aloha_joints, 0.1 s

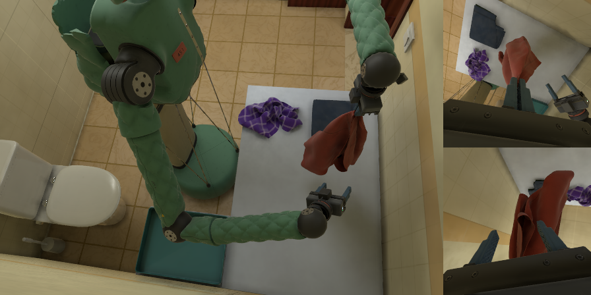R joints 24 38 -10 104 86 -79 -77, 789 -289 410, 28 78 -56, -90 1 -44, 73. L joints 91 18 -78 92 91 -102 -84, 775 -92 604, 0 0 -100, 37 -93 0, 3. Torso joints 947. Base. Camera 645 -665 1547, -23 33 -92, 94 33 -11
[1.583, 0.310, -1.355, 1.613, 1.583, -1.784, -1.462, 0.03, 0.426, 0.659, -0.175, 1.819, 1.503, -1.376, -1.339, 0.66, 0.947, 0.000, 0.000, 0.000]

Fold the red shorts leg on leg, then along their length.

[1.584, 0.311, -1.353, 1.615, 1.584, -1.788, -1.511, 0.00, 0.447, 0.637, -0.176, 1.793, 1.574, -1.403, -1.481, 0.66, 0.948, 0.000, 0.000, 0.000]
